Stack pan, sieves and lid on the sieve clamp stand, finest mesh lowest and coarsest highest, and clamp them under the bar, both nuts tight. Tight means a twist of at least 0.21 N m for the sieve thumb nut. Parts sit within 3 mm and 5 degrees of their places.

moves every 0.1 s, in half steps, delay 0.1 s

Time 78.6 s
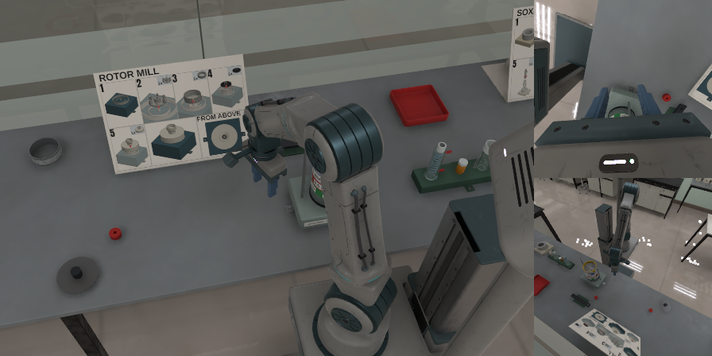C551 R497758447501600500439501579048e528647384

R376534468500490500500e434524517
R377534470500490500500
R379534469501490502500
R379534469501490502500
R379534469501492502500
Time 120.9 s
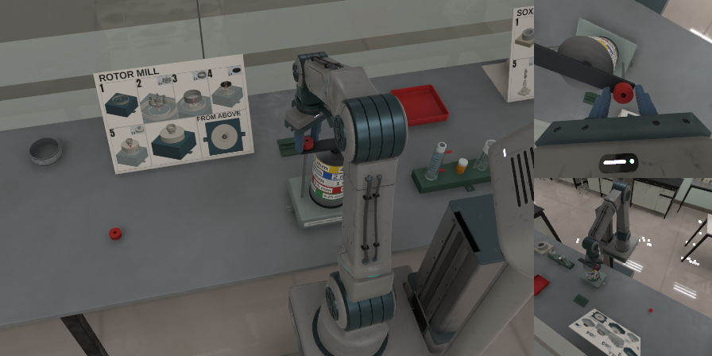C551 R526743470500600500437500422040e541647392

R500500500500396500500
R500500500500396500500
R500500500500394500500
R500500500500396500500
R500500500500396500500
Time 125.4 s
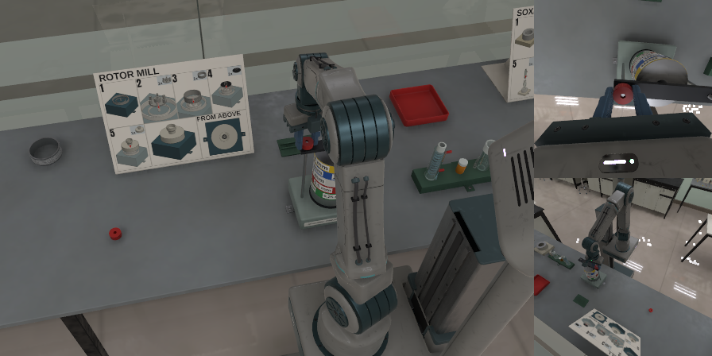C551 R525744470500600500593500536031e536647391

R502500499500412500509
R502500499500396500500
R500500500500394500500
R500500500500394500500
R500498500500396500500
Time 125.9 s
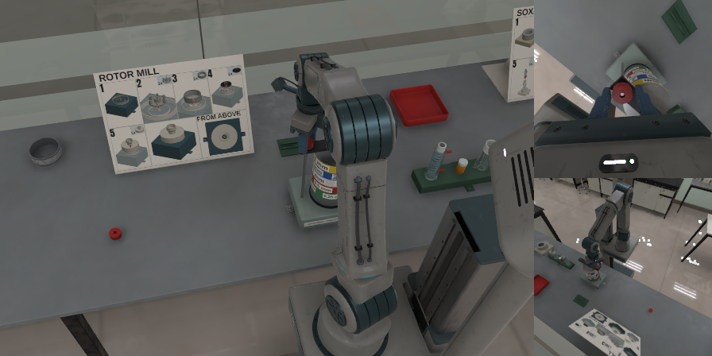C551 R526744470500600500538500593040e537647391

R500498500502396499500
R500500500502394499500
R499500498500394500500
R500500500499396498500
R500500500499396498500e512500505
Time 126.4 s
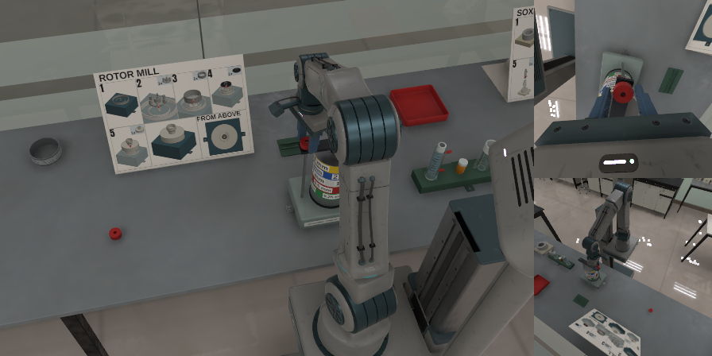C551 R526743470500600501436500577040e538647391

R500500500500396500500
R502500499500396500500
R497500499500396500500
R498500501500396500500
R500500500499394498500
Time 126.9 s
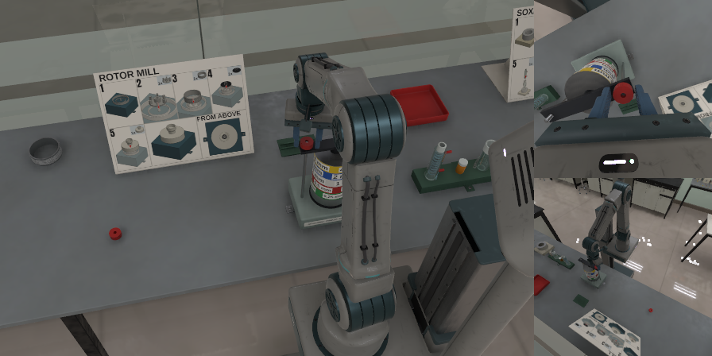C551 R526744470500600501400500500040e540647391

R502500499499394498500
R500500500500396500500
R500500500500396500500
R500500500499394498500
R500500500499394498500
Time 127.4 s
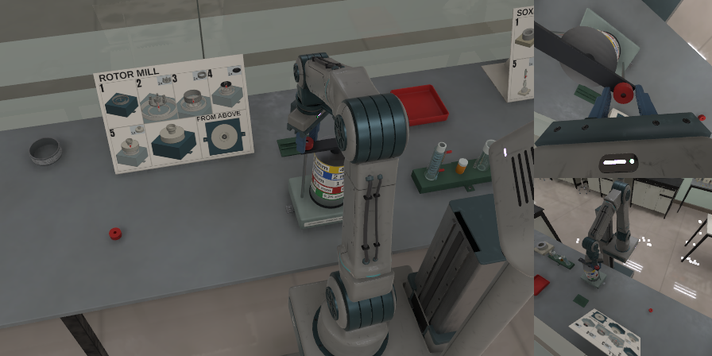C551 R526744470500600500445500417040e541647392

R500500500500396500500
R500500500500396500500
R500500500500396500500
R500500500500396500500e511500503
R500500500500396500500
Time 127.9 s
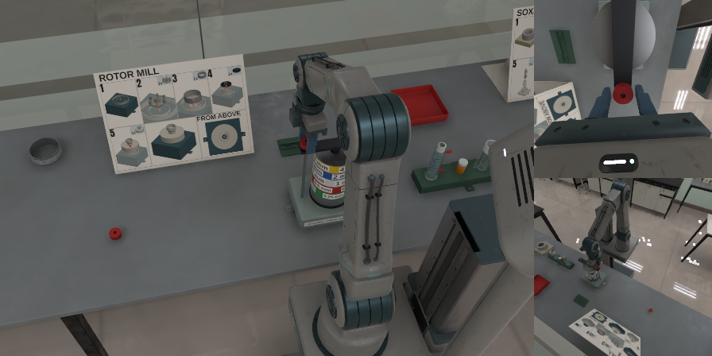C551 R526744470500600500539500408040e542647392

R502500499500396500500
R499500498500394500500
R500500500500394500500
R500500500500410500500
R500500500500484500500
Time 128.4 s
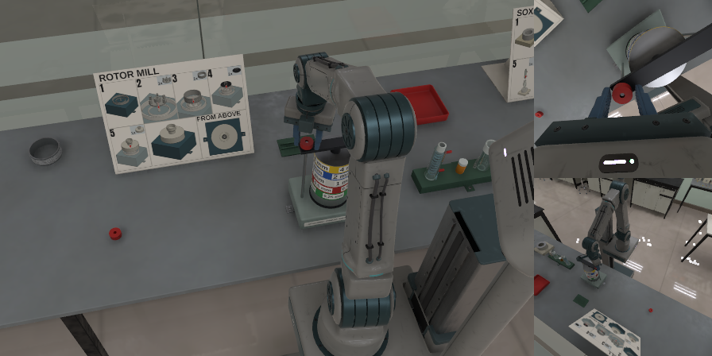C551 R526744470500600500599500487040e544647392

R500500500500560500483
R500500500500598500500
R502500499500606500500
R502500499500606500500
R502500499500604500500
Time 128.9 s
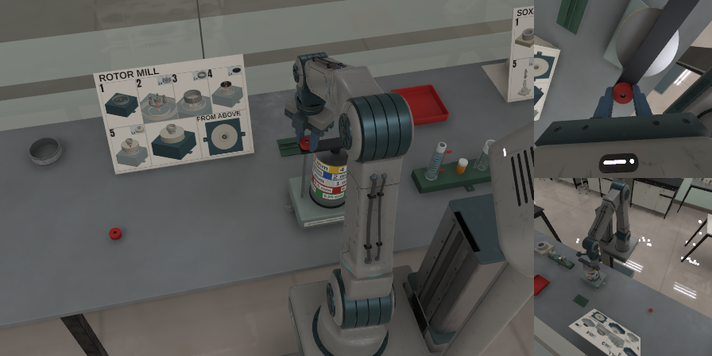C551 R525744470500600500561500420030e543647392

R502500499500604500504
R502500499500606500500
R502500499500606500500e502500499
R502500499500604500500
R502500499500604500500
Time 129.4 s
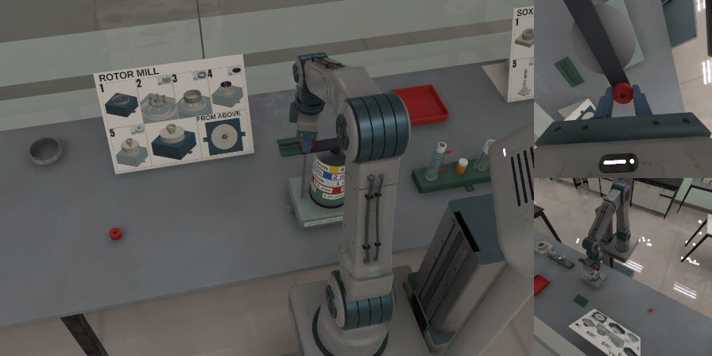C551 R526744470500600500468500405030e542647392

R502500499500606500500
R502500499500606500500
R502500499500604500500
R502500499500604500500
R502500499500606500500
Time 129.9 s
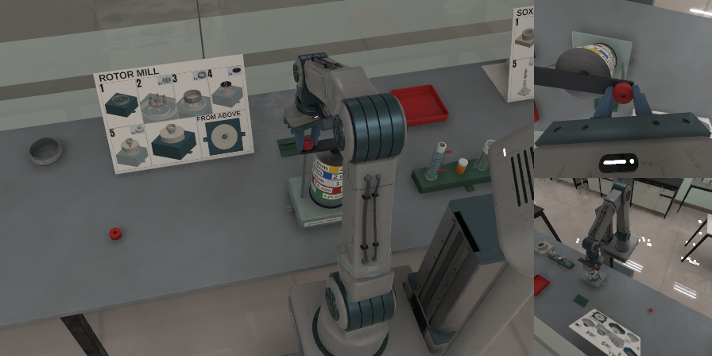C551 R526744470500600500406500465030e541647392

R502500499500606500500
R502500499500604500500
R502500499500604500500
R502500499500606500500
R502500499500606500500
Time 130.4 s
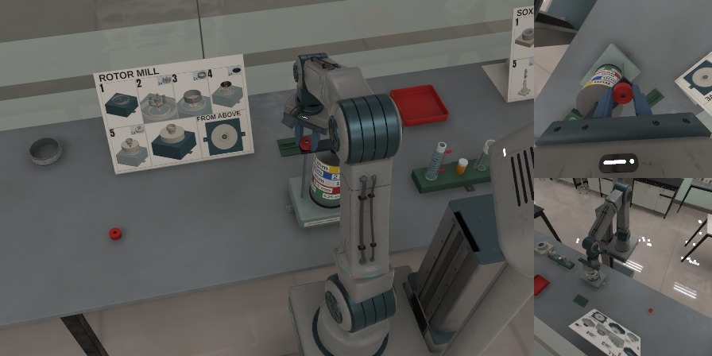C551 R525744470500600500419500559030e539647391

R502500499500604500500
R502500499500604500500e502500499
R502500499500604500500
R502500499500606500500
R502500499500606500500
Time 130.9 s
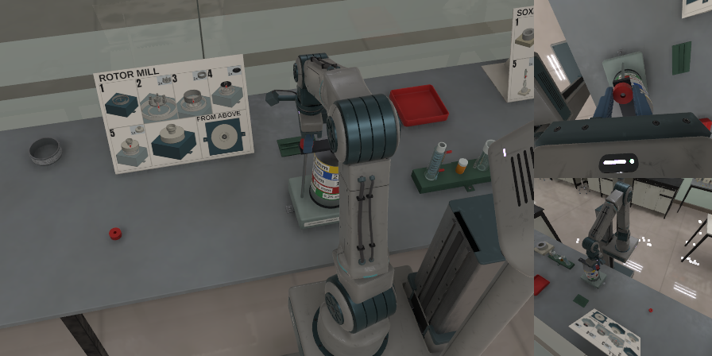C551 R525744470500600500504500600030e538647391

R502500499500604500500
R502500499500604500500
R502500499500606500500
R502500499500598500500
R502500499500560500500
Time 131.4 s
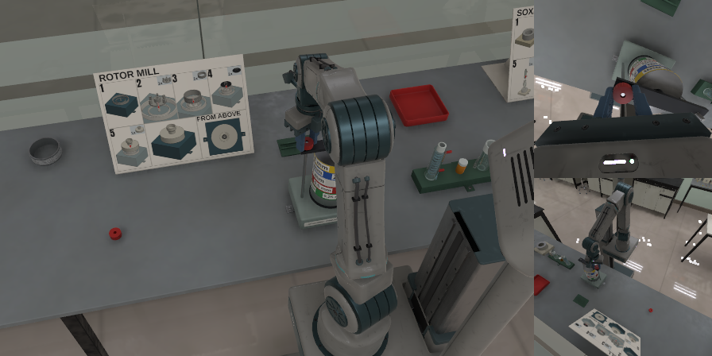C551 R526744470500600500585500552030e536647391

R502500499500522500500
hold
hold
R502500499500456500515
R502500499500412500510
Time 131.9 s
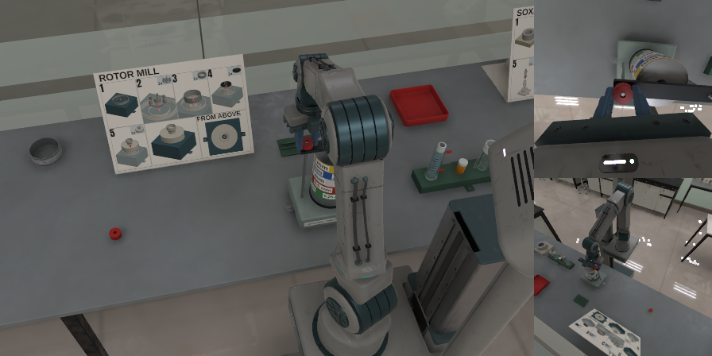C551 R526744470500600500588500547038e536647391

R500500500500394500500
R498500501500394500500
R498498501500394500500
R500498500500396500500
R500500500500396500500e513498500
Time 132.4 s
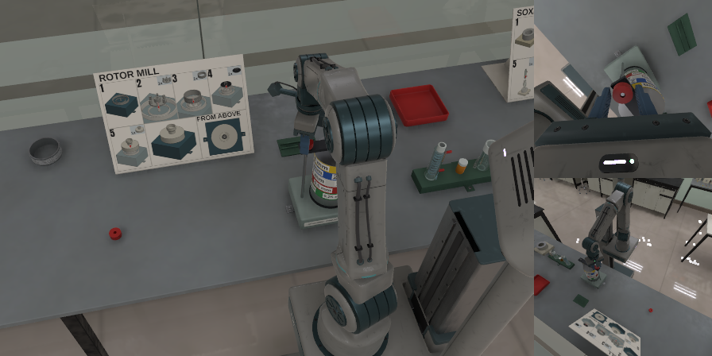C551 R526744470500600500510500600040e537647391

R500500500500394500500
R502500499500394500500
R499500498500396500500
R500500500500396500500
R500500500500396500500
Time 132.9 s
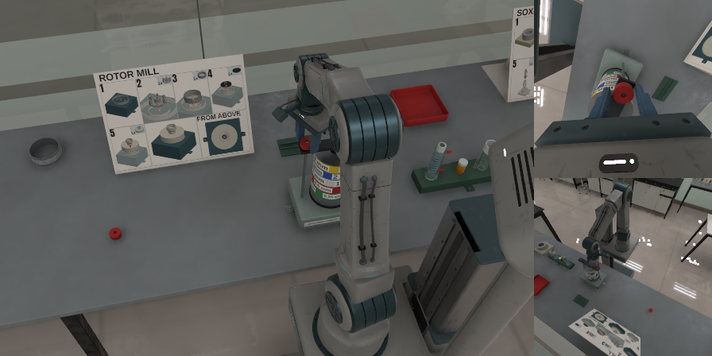C551 R526744470500600500422500563040e539647391

R500500500500396500500
R500500500500394500500
R500500500499394498500
R500500500499396498500
R500500500500396500500
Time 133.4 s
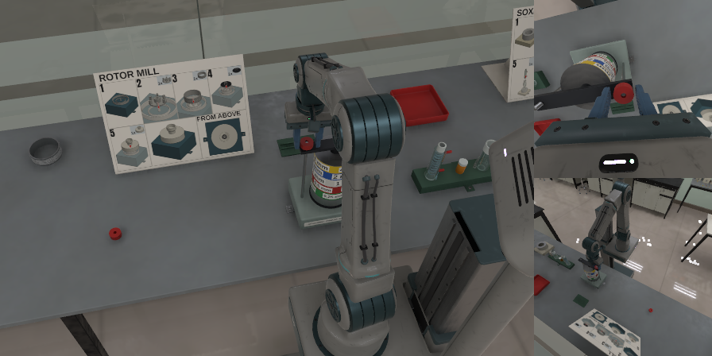C551 R526744470500600500402500480040e540647392

R500500500500396500500
R500500500500396500500
R500500500500394500500e511500503
R500500500500394500500
R500500500500396500500
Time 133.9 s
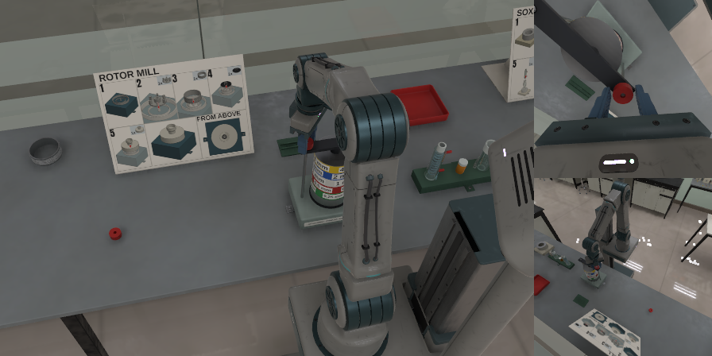C551 R526744470500600500463500407040e542647392

R498500501500396500500
R500500500500396500500
R502500499500396500500
R500500500502394499500
R500500500502394499500
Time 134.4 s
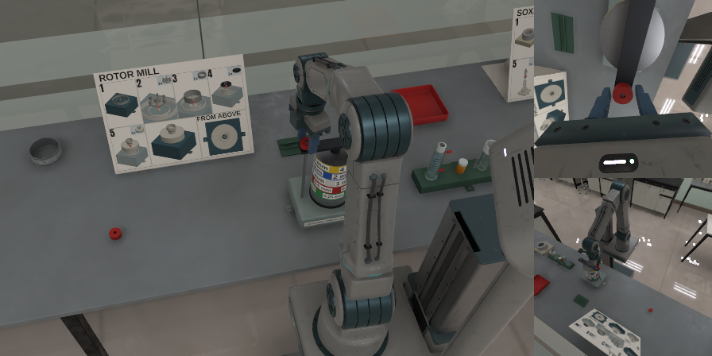C551 R526744470500600500564500423040e543647392

R500500500500396500500
R500500500499396498500
R500500500499410498500
R500500500500482500500
R500500500501560502483e504500501
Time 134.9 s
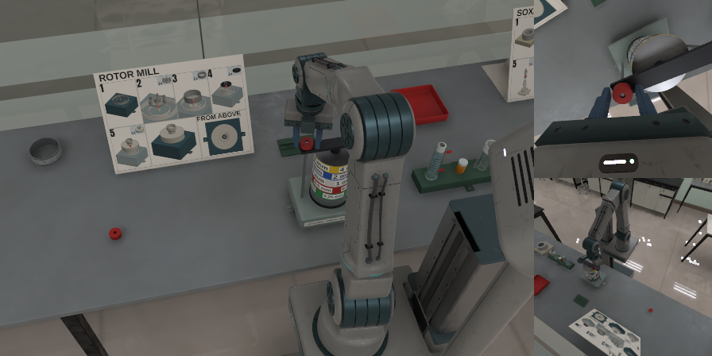C551 R526744470501600500599499489040e544647392

R500500500501598502500
R500500500500606500500
R500500500500606500500
R500500500500606500500
R500500500500606500500
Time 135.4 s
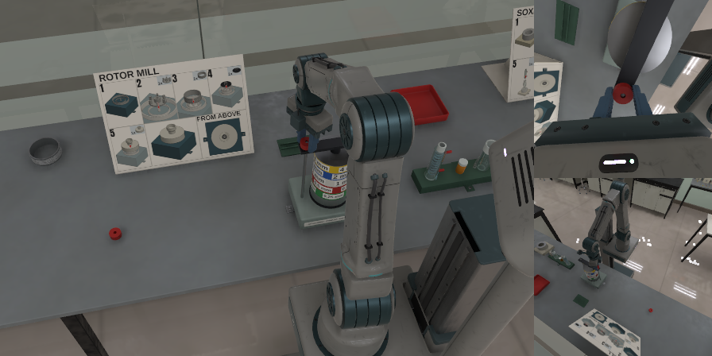C551 R526744470500600500553500415031e543647392

R500500500500604500500
R500500500500604500500
R500500500500604500500
R500500500501606502500
R500500500501606502500
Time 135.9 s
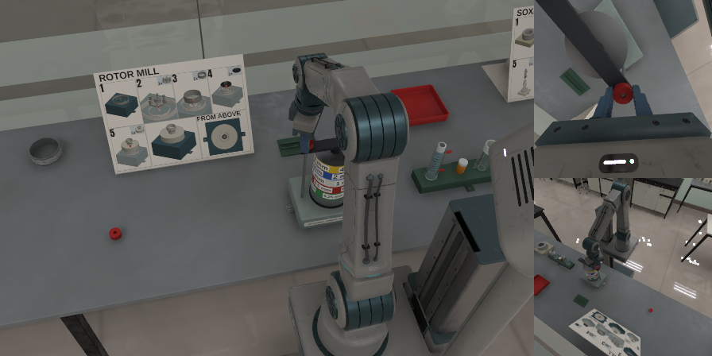C551 R526744470500600500450500414031e541647392

R500500500500604500500
R500500500500604500500
R500500500500606500500
R500500500500606500500e502500499
R500500500500604500500
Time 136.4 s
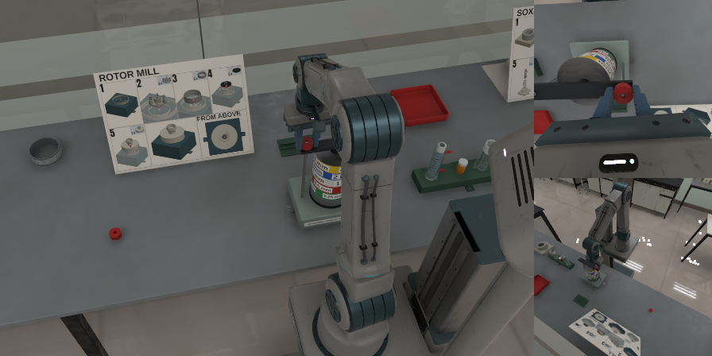C551 R526744470500600500401500484031e540647392

R501500502500604500500
R500500500500604500500
R500500500500606500500
R500500500500606500500
R502500499500604500500
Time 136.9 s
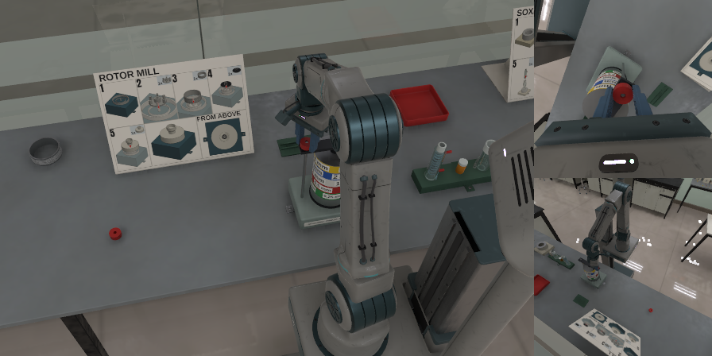C551 R525744470500600500440500580031e539647392

R502500499500604500500
R502500499500606500500
R502500499500606500500
R502500499500604500500
R502500499500604500500
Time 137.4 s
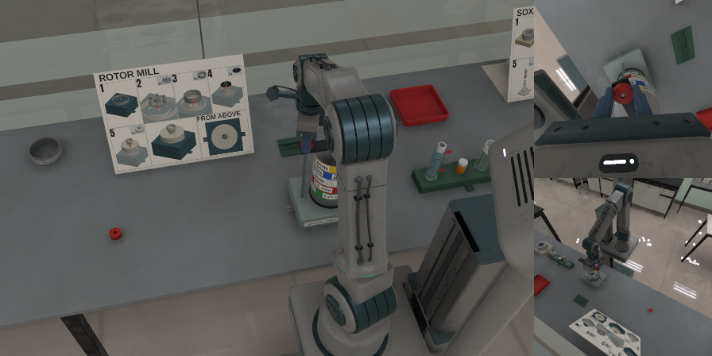C551 R525744470500600500523500597031e537647391

R502500499500606500500
R502500499500606500500e501500497
R502500499500598500500
R502500499500560500500
R502500499500522500500
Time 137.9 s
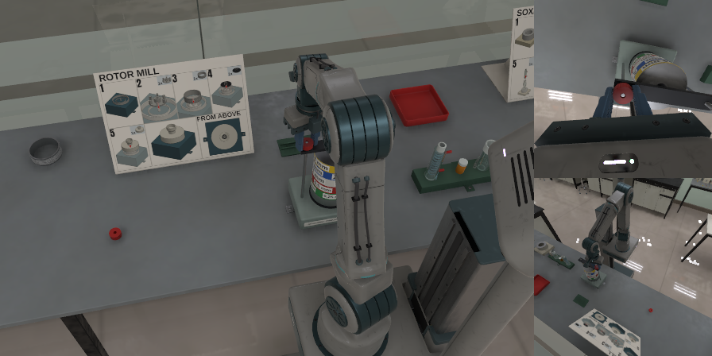C551 R525744470500600500592500540031e536647391

hold
hold
R502500499500500500521
hold
hold
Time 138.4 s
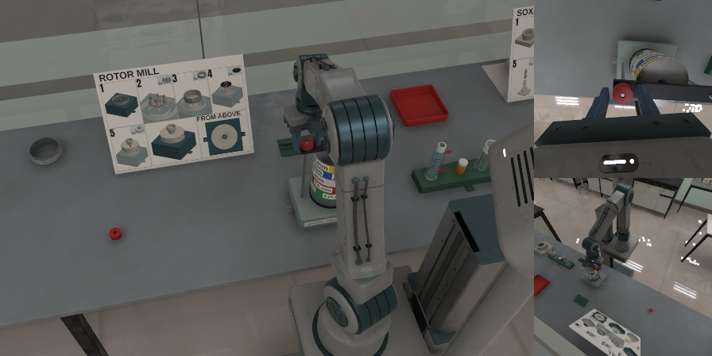C551 R526744470500600500593500536052e536647391

hold
R498496501
R500480500
R497462499500498500500
R491458499502494499500
R482468497500490500500
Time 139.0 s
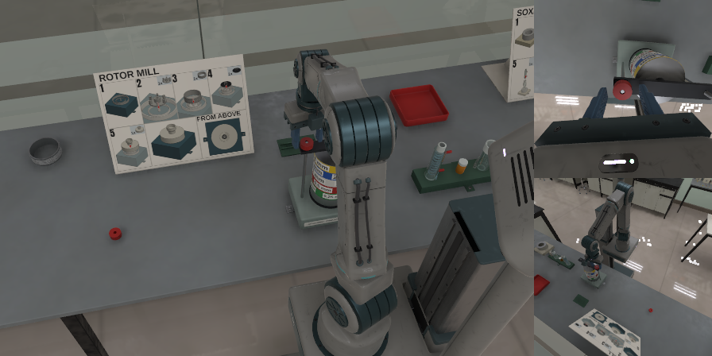C551 R525739470500600500593500537052e537646389

R465482496500484500500
R452492494500478500500
R436504491500472500500
R425514490500466500500
R410530487500456500500
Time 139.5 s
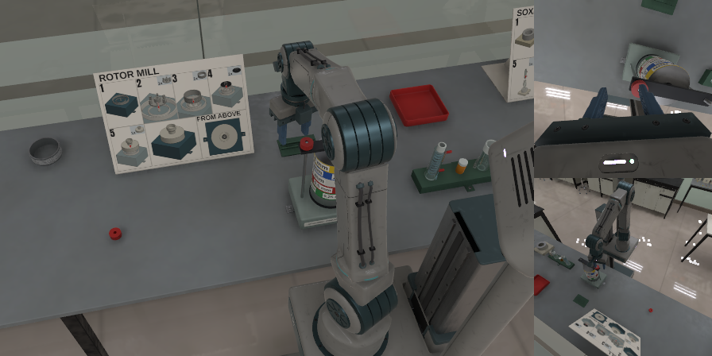C551 R515736469500600500586500552052e536646388

R396542483500450500500
R389550481500446500500
R386554480500446500500
R388556479500446500500
R388558479500446500500e450524535
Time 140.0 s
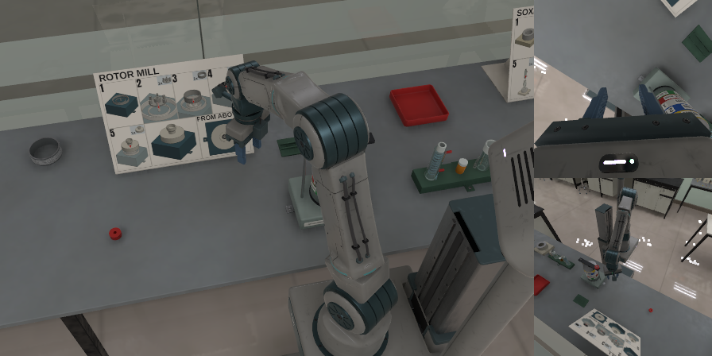C551 R487747464500600500553500585052e525650393

R388558479501446502500
R389558481501446502500
R386556480501444502500
R388556479500446500500
R389558481500446500500
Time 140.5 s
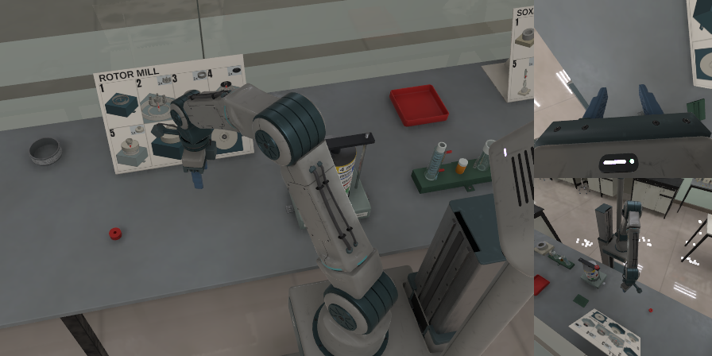C551 R457763458500600500504500600052e509659402

R388558479501446502500
R388558479501446502500e438562530
R389556481501446502500
R390556483500446500500
R389556481500448500500
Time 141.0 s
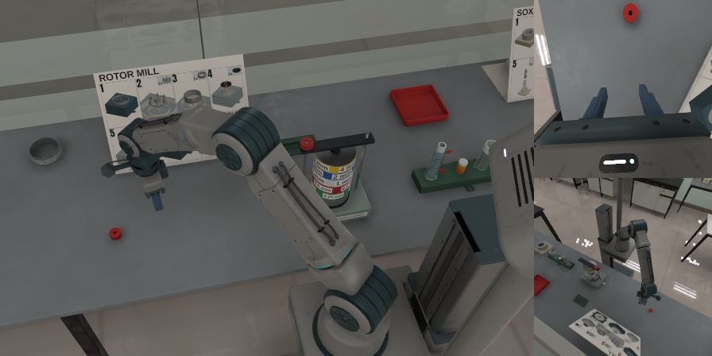C551 R427779452500600500455500589052e490675410

R395554481501452502500
R409548485501456502500
R433534488501468502500
R458522492501480502500
R480508498501490502500
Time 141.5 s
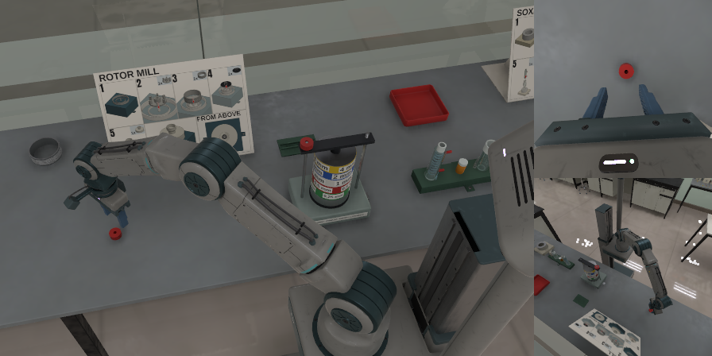C551 R401792446500600500422500563052e474697412

hold
hold
R500500500500500500500
R500500500
R500502500
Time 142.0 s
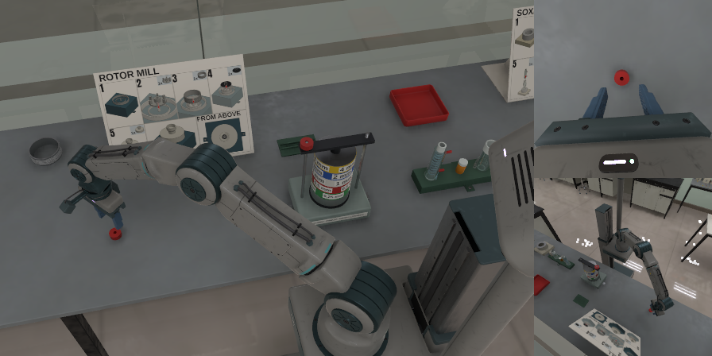C551 R399793446500600500419500559052e473700412

R499512498
R499526496
R500538494
R499544496e492524509
R499546498
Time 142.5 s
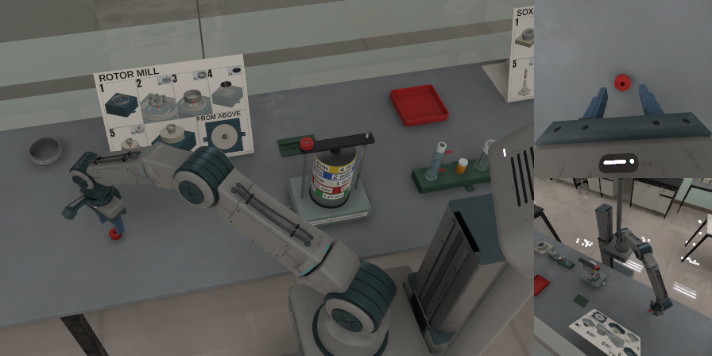C551 R399800445500600500419500559052e472702412

R500544500500502500500
R500534500
R500522500500500500500
R500510500
hold
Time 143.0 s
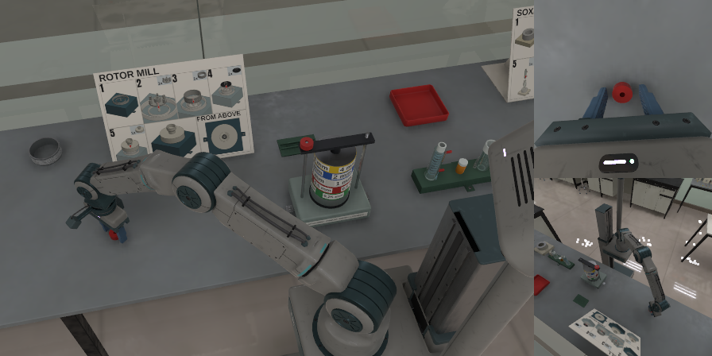C551 R399809445500600500420500559052e470708413

hold
R500500500500500500460
R500500500500500500460
R500500500500500500466
hold
